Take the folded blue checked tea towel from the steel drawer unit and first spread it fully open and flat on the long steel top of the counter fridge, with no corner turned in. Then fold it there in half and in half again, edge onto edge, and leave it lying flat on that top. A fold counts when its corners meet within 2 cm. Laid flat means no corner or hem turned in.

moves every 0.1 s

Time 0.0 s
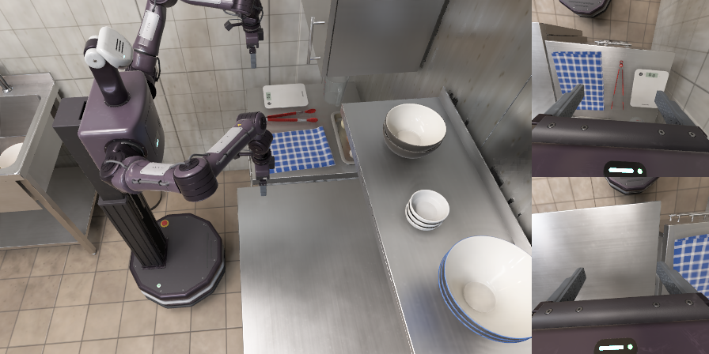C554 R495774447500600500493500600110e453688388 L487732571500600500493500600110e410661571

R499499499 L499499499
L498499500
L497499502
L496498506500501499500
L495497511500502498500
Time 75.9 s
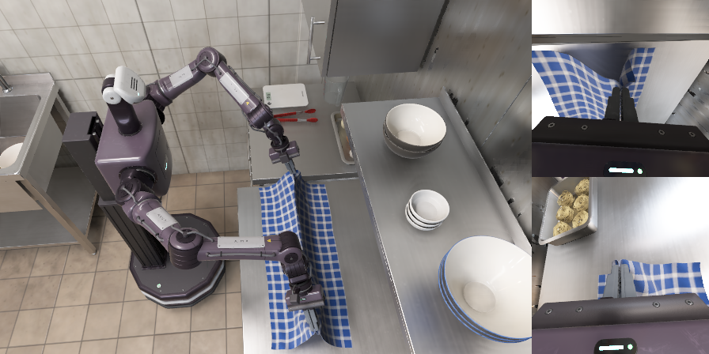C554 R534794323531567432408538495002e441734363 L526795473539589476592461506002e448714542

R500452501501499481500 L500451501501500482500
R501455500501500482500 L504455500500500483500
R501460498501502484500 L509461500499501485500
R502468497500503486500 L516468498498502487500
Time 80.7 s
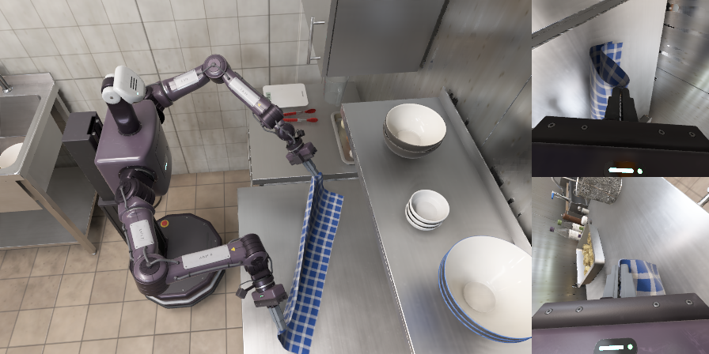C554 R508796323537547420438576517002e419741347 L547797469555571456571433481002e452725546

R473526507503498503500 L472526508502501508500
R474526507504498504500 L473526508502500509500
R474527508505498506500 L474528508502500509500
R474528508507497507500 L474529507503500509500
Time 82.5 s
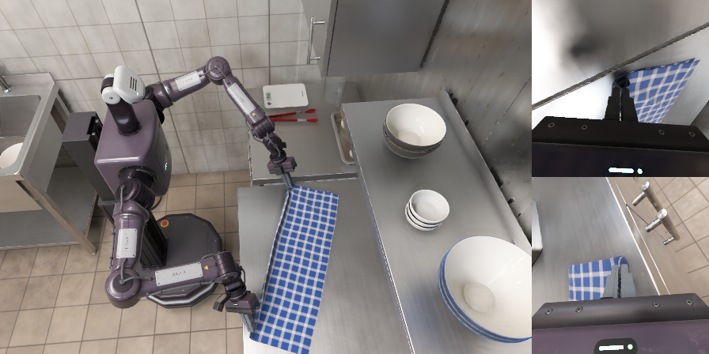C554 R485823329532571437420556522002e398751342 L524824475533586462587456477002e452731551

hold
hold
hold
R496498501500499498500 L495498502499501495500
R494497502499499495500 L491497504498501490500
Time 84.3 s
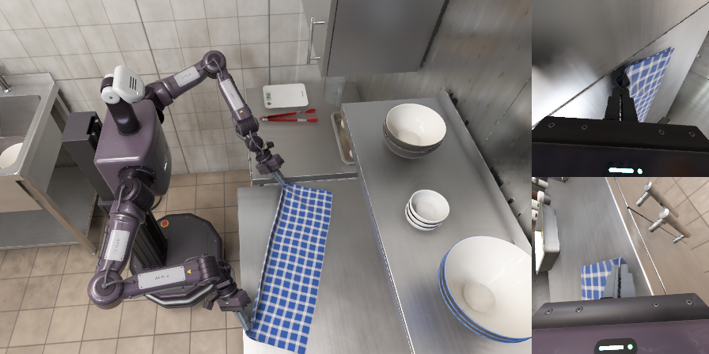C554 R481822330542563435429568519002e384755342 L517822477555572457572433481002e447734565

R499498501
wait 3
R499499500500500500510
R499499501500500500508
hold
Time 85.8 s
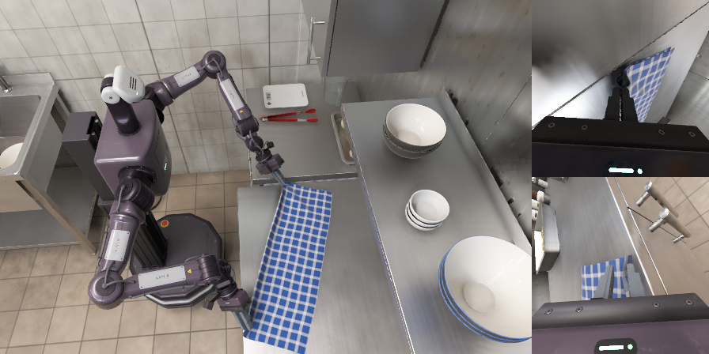C554 R482822330542563435429568519020e385755342 L517822477555572457572433481002e447734565

hold
R499499501500500499510
hold
R498498501
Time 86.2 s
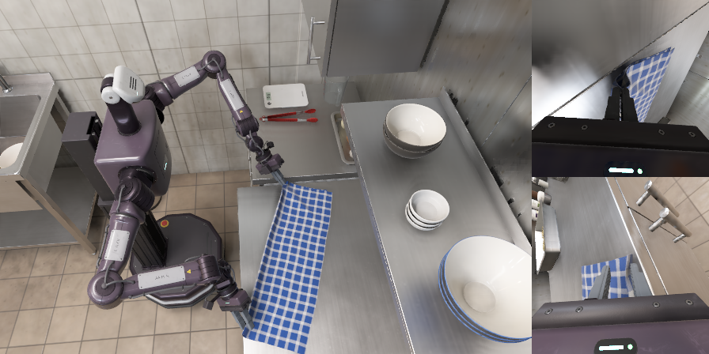C554 R482822331543563435429568519030e384755342 L517822477555572457572433481002e447734565

hold
R497493505
R493484512500499501500
R495477519500495503500
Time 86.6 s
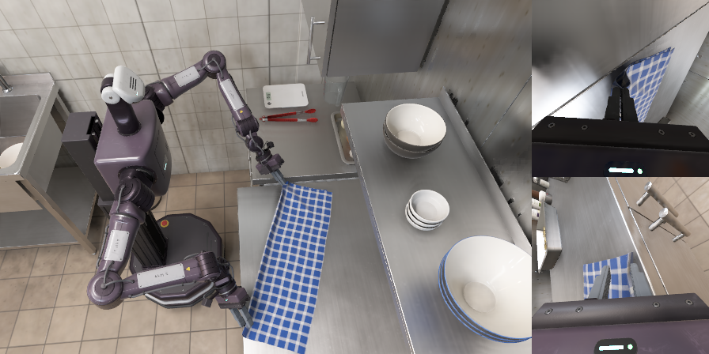C554 R480818333543563435429568518030e384756342 L517822476555572457572433481002e447734565

R503476525500490506500
R512478528500485509500
R519480530501481511500
R521483532501478512497
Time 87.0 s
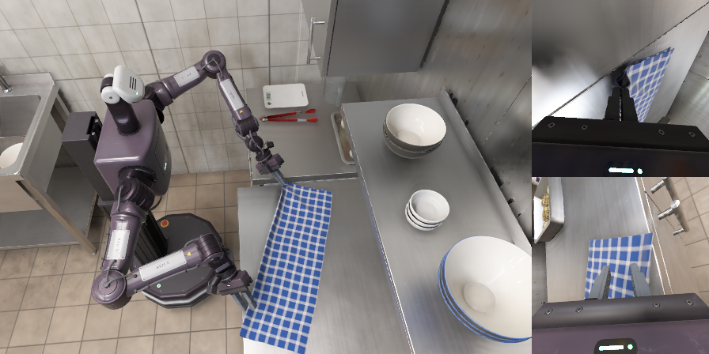C554 R485809345548569446418558502030e390754342 L517822477555572457572433481002e447734565

R521485533501476511500
R521487535500475509500 L499499501
R521490536498474508500
R522493537496474508491
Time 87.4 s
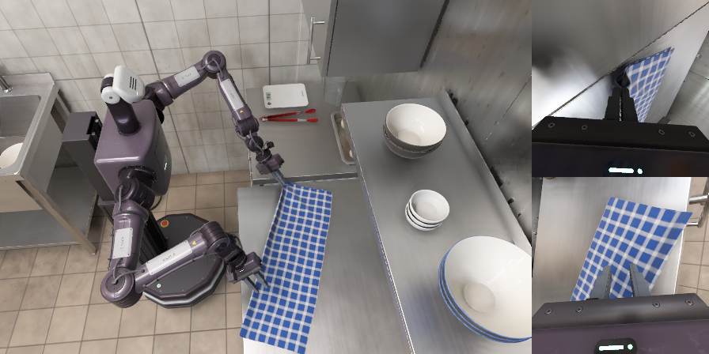C554 R495804360554577465416544469027e398750342 L517822477555572457572433481002e447734565

R522495538494474507500
R522496538493473506494
R521496537491472506500
R521495537490473505497e529485509
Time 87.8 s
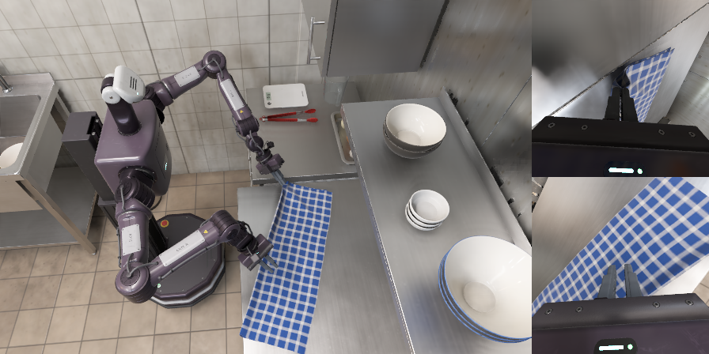C554 R505802376557580479433530432012e409745344 L517822477555572457572433481002e447734565

R522496538489473503500e530482511
R522496539488474503500e531484513
R521498540489475503500e532488515
R522500541491476502492e531489517
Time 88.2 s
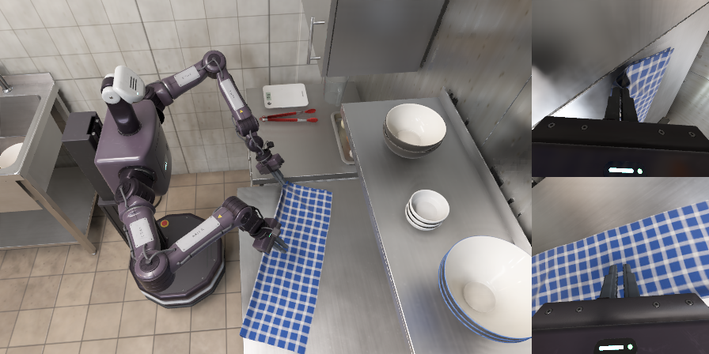C554 R516801394559580488465512407008e423738350 L517822477555572457572433481002e447734565

R523501542492477501500e532489520
R522503544494478501500
R522505545496479501500
R523506546498479500500
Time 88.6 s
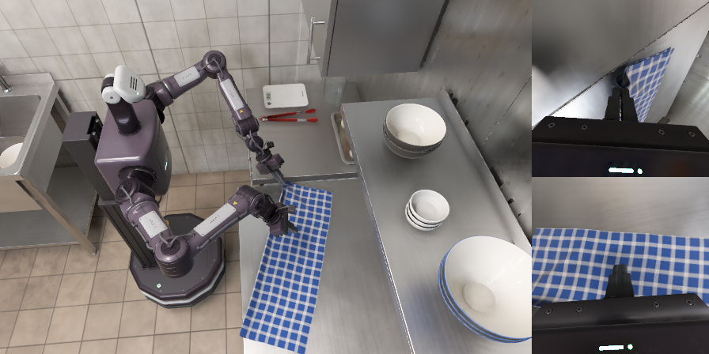C554 R526803413559581501498502400000e436734358 L517822477555572457572433481002e447734565

R524507548500479499500
R524508549502480499500e525501524
R523508548502480498500e524502525
R523508548502480496500e523506525
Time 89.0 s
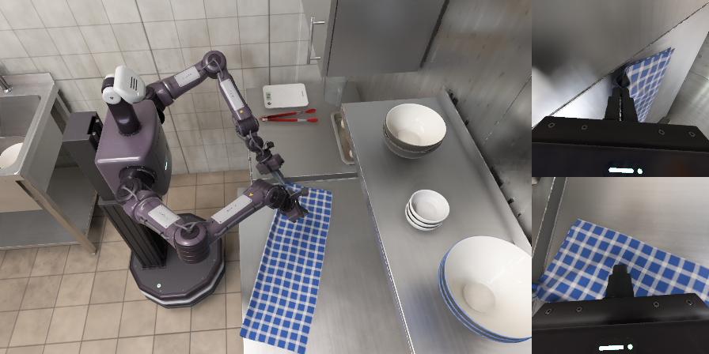C554 R538807434556580520530502405000e446735369 L517822477555572457572433481002e447734565

R524508548503479494500
R524508547502480494500
R522509544502483494500
R520510540502487494500
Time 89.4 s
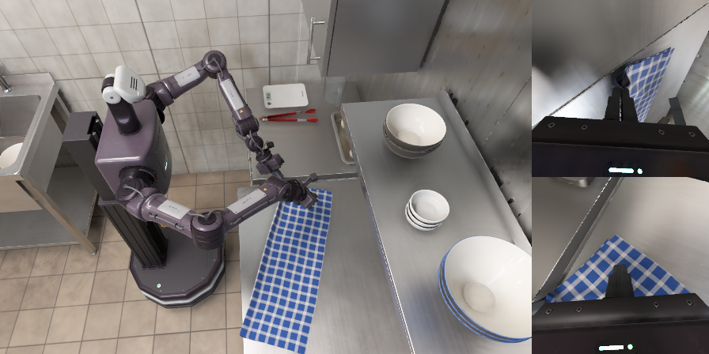C554 R549812455554575539557501418000e456739380 L517822477555572457572433481002e447734565

R518512534502491495500
R517514529501495497500
R515515525
R510511518
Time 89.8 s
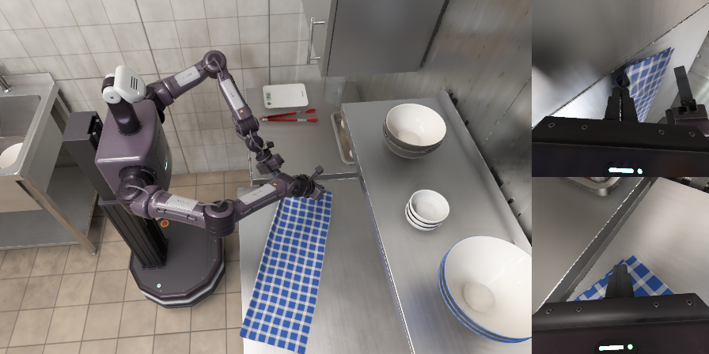C554 R557818469553572545565500424000e462745394 L517822477555572457572433481002e447734565

R504504508
hold
hold
hold
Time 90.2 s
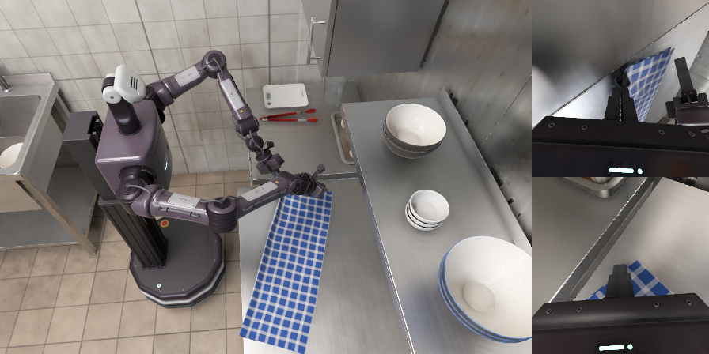C554 R558820471553572544564500423000e463746396 L517822477555571457572433481002e447734565

hold
R499500500
R499501499
R499500498
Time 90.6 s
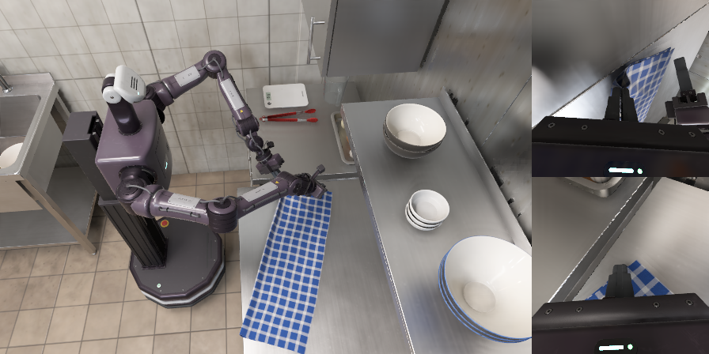C554 R558820471553572544564500423000e463746396 L517822477555571457572433482002e447734565

hold
hold
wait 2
R503505505
R507511508
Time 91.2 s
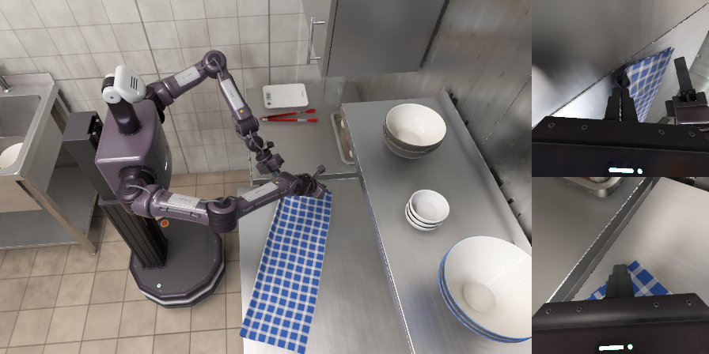C554 R559821472553572545564500423000e463747398 L517822477555571457572433481002e447734565

R508513508
R506511506
R502509503
R500506500
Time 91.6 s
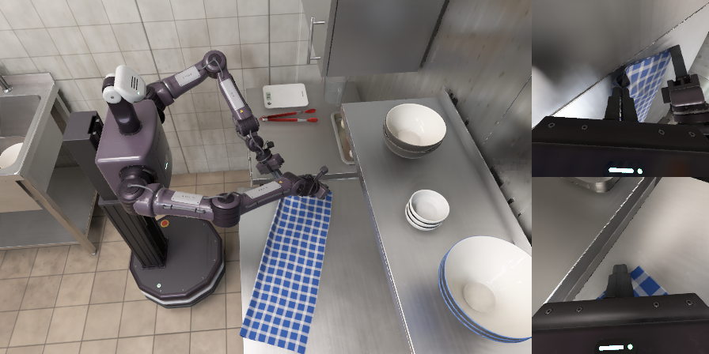C554 R562827474553572544564500423000e465751403 L517822477555572457572433482002e447734565

R499504500
hold
hold
hold
hold
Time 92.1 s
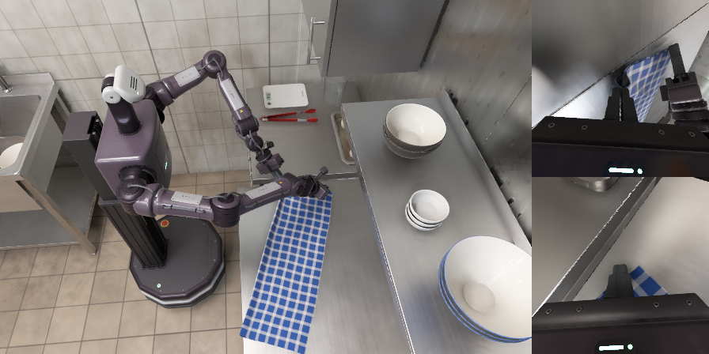C554 R562827474554572545564500423000e465752404 L517822477555571457572433482002e447734565

L496500500
L492500501
L491500501
L492500501
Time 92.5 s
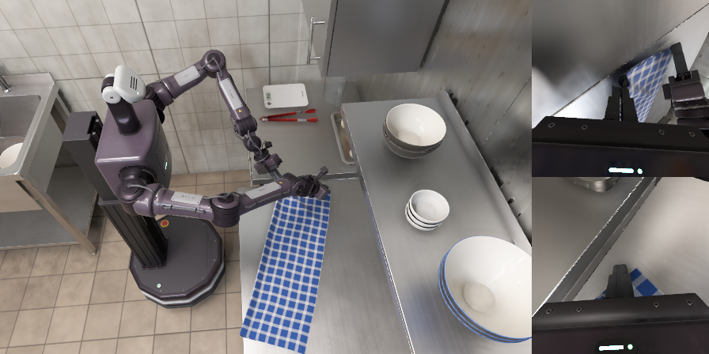C554 R562827475554572545564500423000e465752404 L515822477555571457572433482002e446734566

L492500501
L492501500
L495500500
hold
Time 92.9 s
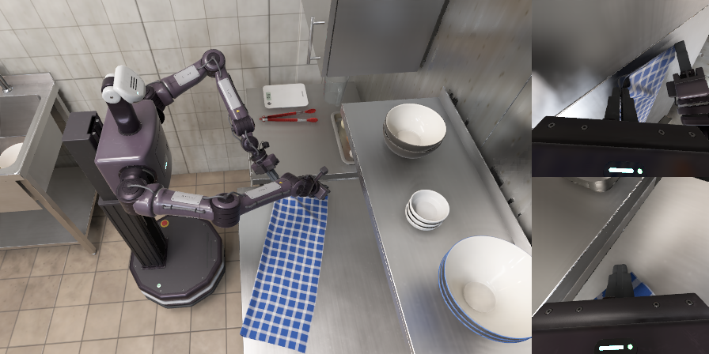C554 R562827475554572545564500423000e465752404 L512822477555571457572433482002e446734567

hold
hold
hold
hold
L499500499
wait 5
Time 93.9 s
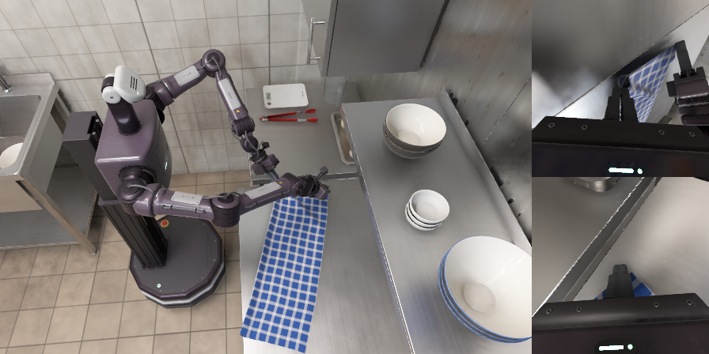C554 R562827475554572545564500423000e465752404 L512822477555571457572433482002e446734567

R498496499 L499499500500500500510
R498490499 L499499500500500500518
R499486499
R498486500 L499499500500500500527
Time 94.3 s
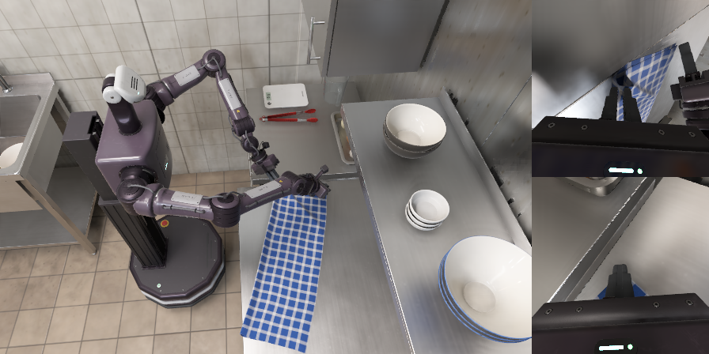C554 R562824474553572544564500423000e465750403 L512822477555572457572433481015e446734567

R498484498
R497483493 L498498501
R494480481 L493488504
R491476469500501501510 L488477507e491487508
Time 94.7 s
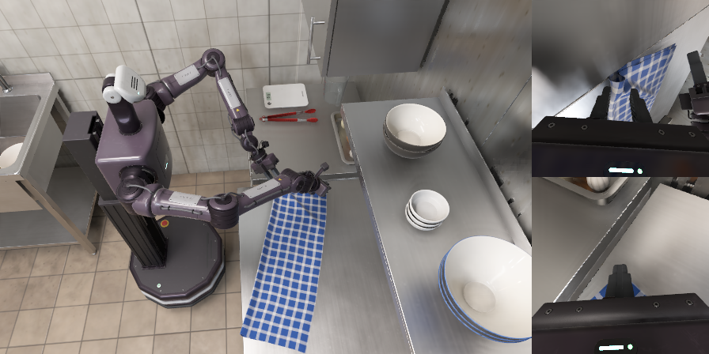C554 R562818472553572544564500423000e463745398 L512822478555572457573434481029e445733569

R487476459499505503500e490481473 L486474504e490484508
R485480454498510505525 L486476499
R483485451497515507500 L486478495
R482489450496518509522 L487480492
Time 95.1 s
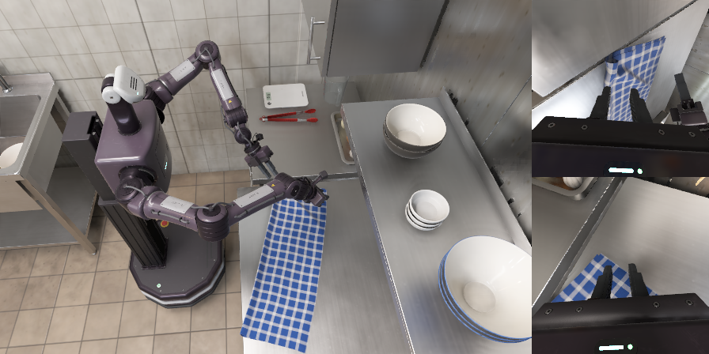C554 R555808450554577534552501415025e457737384 L505810478555572457572433481029e441727572

R483491452496518509500 L488482489501501499500
R485493456496518507505 L489484485503503497503
R487496461496516506500 L491489480506507492500e508489480
R489498466497514506500 L493495474510511487505e512489474
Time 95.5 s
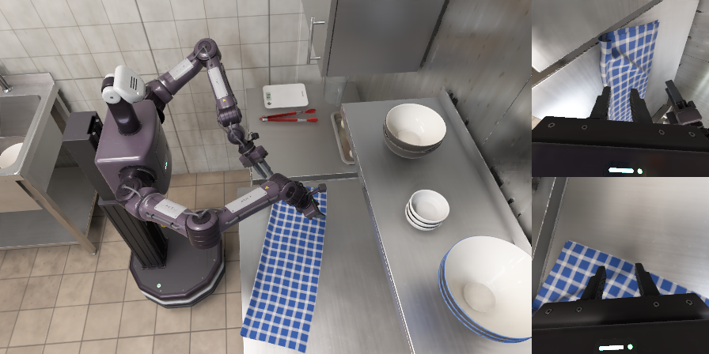C554 R549805431552584516528501404044e452733377 L500803471557570457567430474029e442722567

R491501471498512505500 L497501468513514483500e516492465
R494503475499510504500 L499504464516517481507e517494457
R496505478500509504500 L499506462518517480500e516495453
R496505480500508504500 L499505462517516480500e513496449
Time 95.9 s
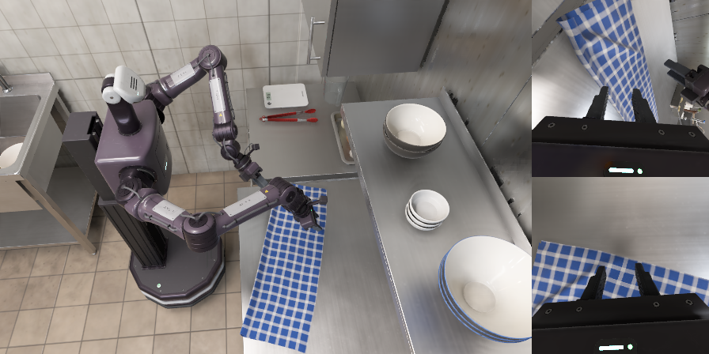C554 R546806419548588507511501401044e451733375 L500805455565563458536426444036e449718549

R496505481499508504500 L498505462518515481500e509497447
R496505481499508503500 L498505462518514482504e505499446
R496505481500508503500 L498505462518513483500e501501445
R495505480500508504500 L499505463519511485500e501510450
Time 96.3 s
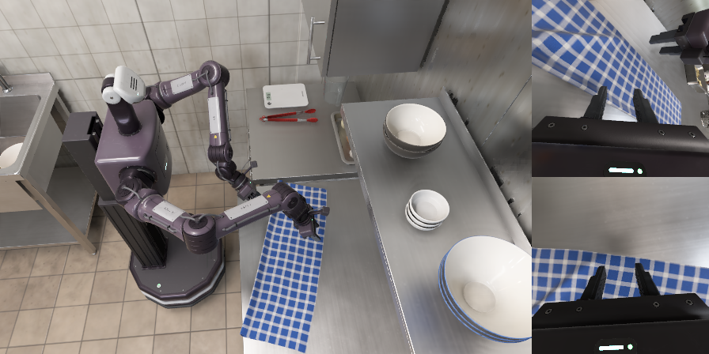C554 R545809410543590501499501400044e450734374 L500808438573555459501440420040e451717524

R496504481500508503500 L499505463520510486500e503521458
R497504482500508503500 L499506465518509488500e504527466
R497503490 L499503480511505493500e508530489
R498500498 L498500495503501498503e513534512
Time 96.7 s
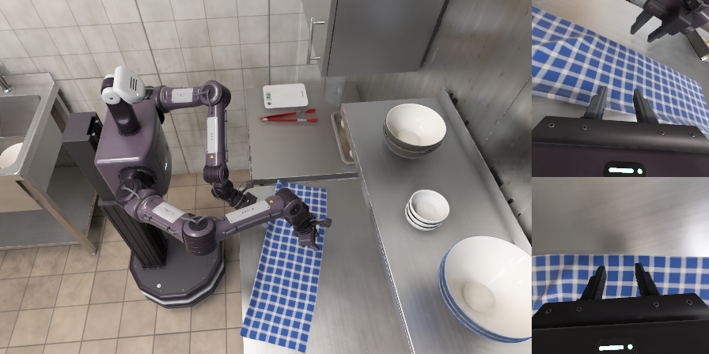C554 R544811402539592497489502401044e450734373 L500810423577553464482464409040e453728511

R499498502499500500500 L499499502500500500500e513536521
Le510537521
Le507538519
L498499500499500500503e504538518
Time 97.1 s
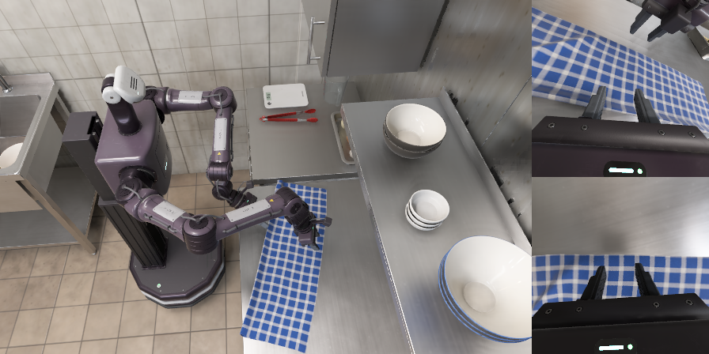C554 R544811403539592496489501401044e450734374 L500810424577553464482464408043e458744521

Le502539517
R498499501 L499499501e498538514
Le496536512
L499499501500500499500e495534510
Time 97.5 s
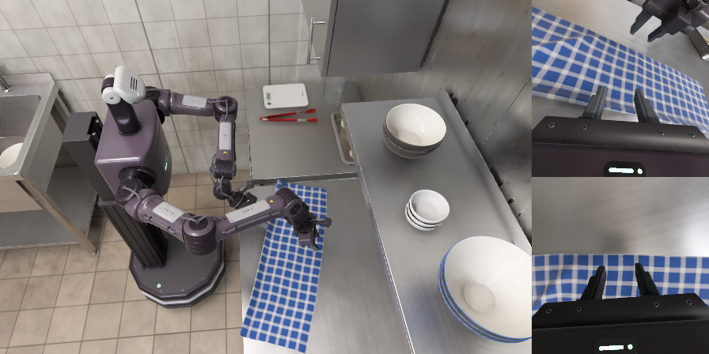C554 R544811402539592496489501401044e450734374 L500810423577553464482464409043e457761527

Le493532508
R498499499500501500500 L499500498501500499500e492529503
R497502492500504501500 L499503484509503496500e496512481
R497505484500507503500 L498505469518507493503
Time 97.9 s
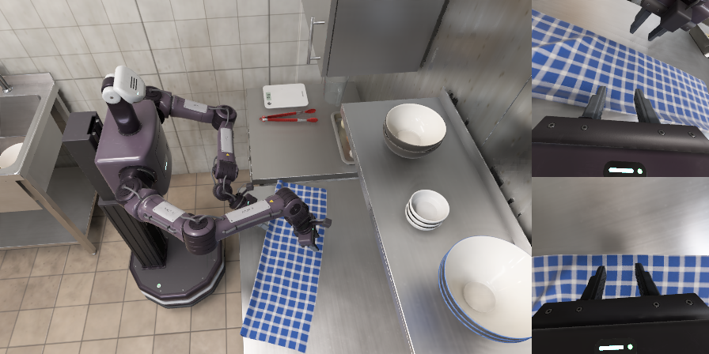C554 R544811401538592495486501401044e450734373 L500811421577553466480470407043e454773526

R496506479500508504500 L499506461522508493500
R496505481500508503500 L499506464522507495500
R497502490 L498503480513504498500
L498499496504502499500
